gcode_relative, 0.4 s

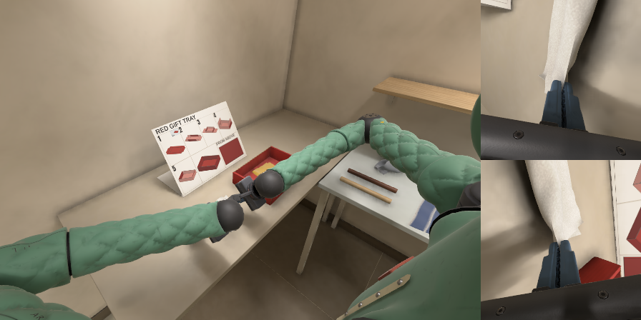R 658 -67 59, 63 11 -77, 76 14 64, 2. L 626 113 60, 62 11 -78, -76 -13 -63, 2. Base. Camera 150 326 701, 64 -50 -58, -60 -80 3

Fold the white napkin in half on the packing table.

T1 G91 G1 X-41.2 Y-8.5 Z-27.2 A-0.2 B-0.1 C0.0 S3.1
T2 G91 G1 X-40.8 Y-7.4 Z-27.0 A0.0 B0.0 C0.0 S4.1
